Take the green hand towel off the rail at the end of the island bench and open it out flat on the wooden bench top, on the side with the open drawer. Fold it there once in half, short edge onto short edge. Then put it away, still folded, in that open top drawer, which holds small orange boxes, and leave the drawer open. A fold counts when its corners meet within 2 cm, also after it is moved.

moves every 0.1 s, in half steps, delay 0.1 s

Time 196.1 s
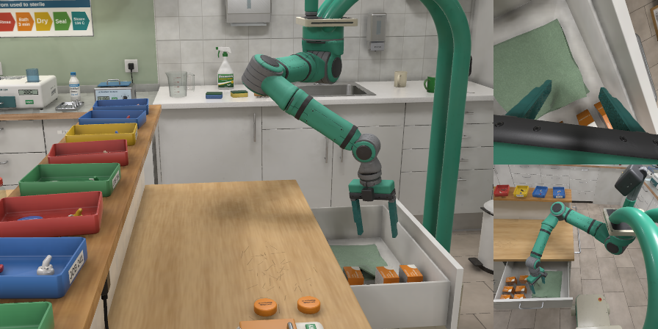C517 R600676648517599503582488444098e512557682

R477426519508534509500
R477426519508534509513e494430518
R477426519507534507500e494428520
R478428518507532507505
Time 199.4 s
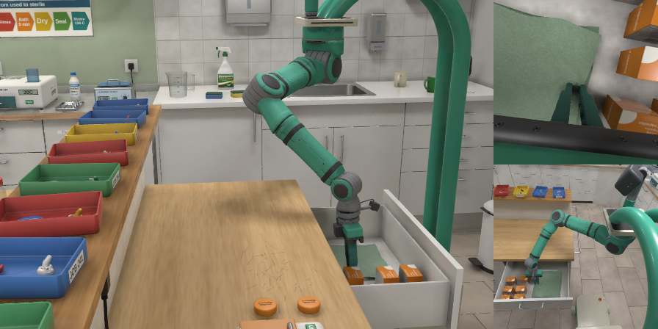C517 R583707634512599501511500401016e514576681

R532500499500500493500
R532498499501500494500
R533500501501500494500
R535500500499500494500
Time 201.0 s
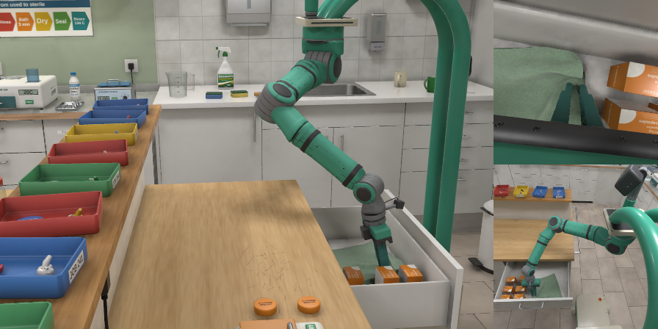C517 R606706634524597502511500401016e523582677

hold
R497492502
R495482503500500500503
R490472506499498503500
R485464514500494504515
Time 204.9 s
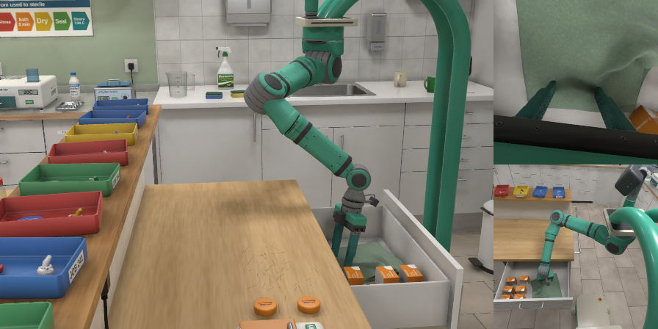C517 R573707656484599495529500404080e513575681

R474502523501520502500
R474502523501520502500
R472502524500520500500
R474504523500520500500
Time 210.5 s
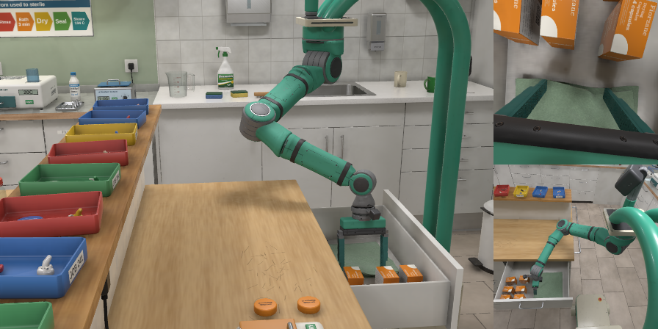C517 R588708635501599483400500491119e509599689

R492506498500496500504
R492506498501494502500
R492508498
hold
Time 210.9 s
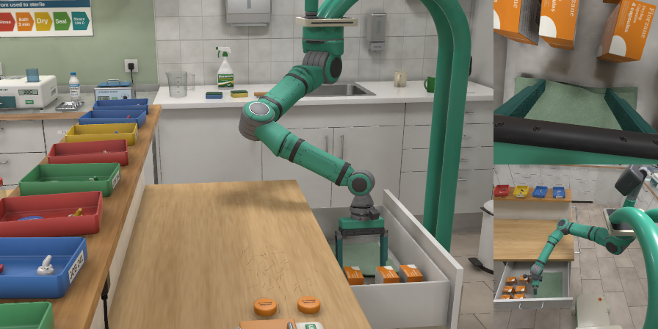C517 R588708634502599483401500488123e509599689

R496506500
hold
hold
R496502500
R496498500
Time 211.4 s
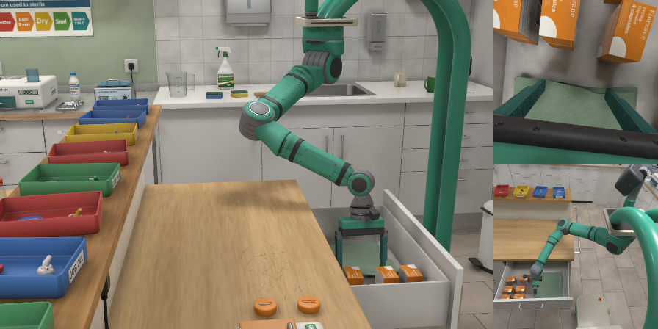C517 R587707634502599483401500488123e509599690

R497488499
R498478501500498500503e495480496
R500462507
R498446513
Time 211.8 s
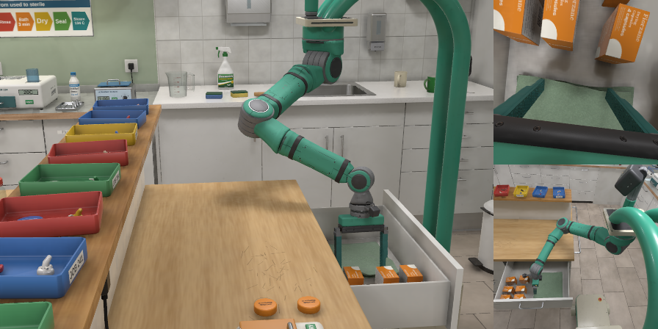C517 R587703634502599483401500487126e507595689

R499430514
R500428512
R500452507
hold
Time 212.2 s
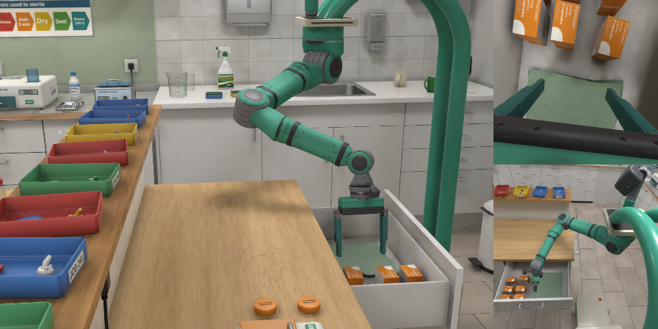C517 R587690637502598483401499487126e504588690

hold
hold
R503460505
R505420511
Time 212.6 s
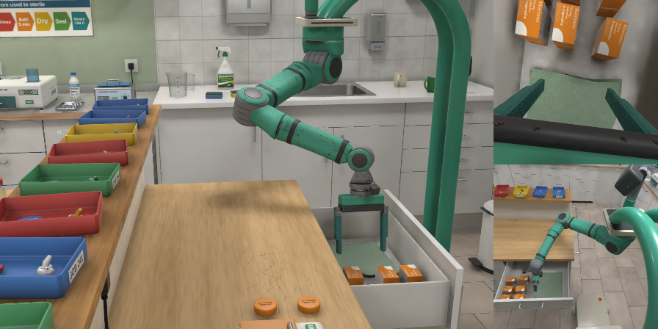C517 R587687637502599483401499487126e503586690

R507400515
R508398516e490432499
R509394518
R508396516
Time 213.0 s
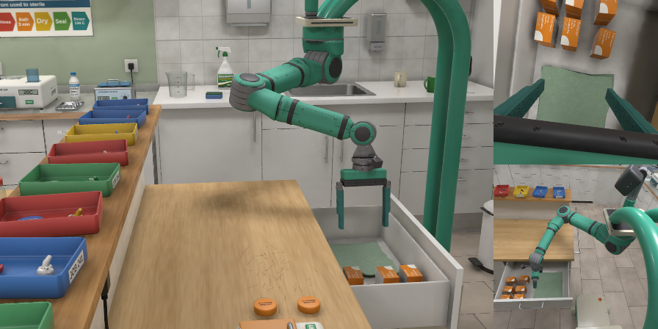C517 R589665641502598482401499487126e501572690

R508400516
R507406515
R506424513
R504444507
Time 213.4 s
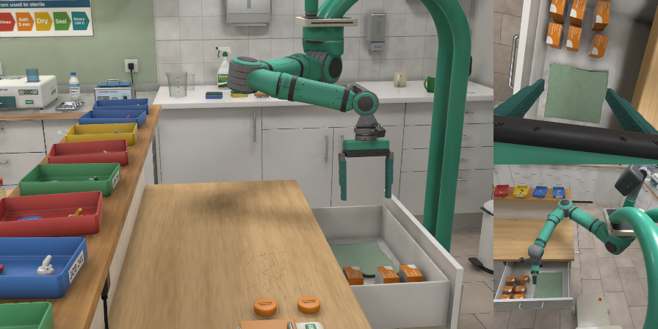C517 R590646644502598483401499487126e500560691

R502470503
R501490502
hold
hold
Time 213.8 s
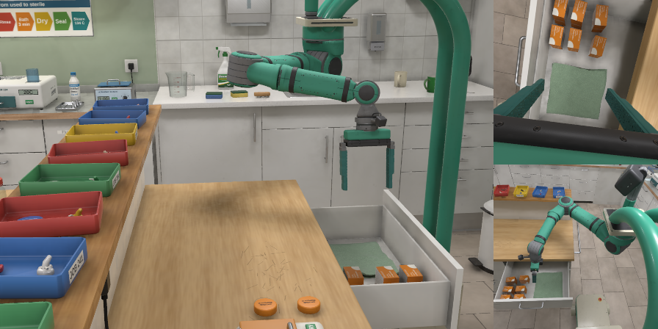C517 R591642644502599483401499487126e500558691

hold
hold
hold
hold
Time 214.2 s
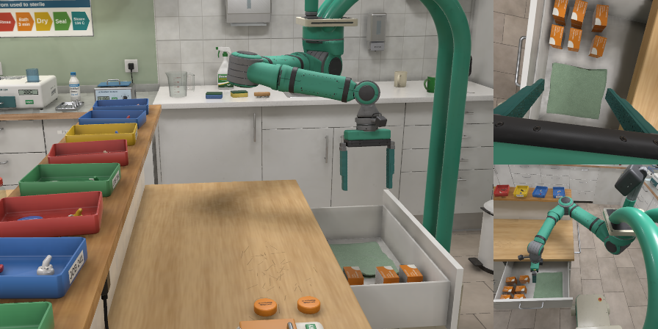C517 R591642644502599483401499487126e500558691

hold
hold
hold
hold
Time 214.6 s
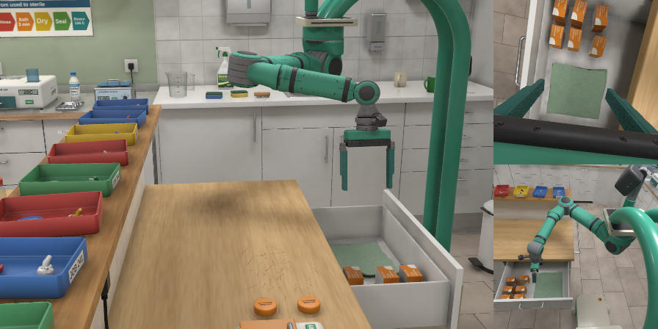C517 R591642644502599483401499487126e500558691

done
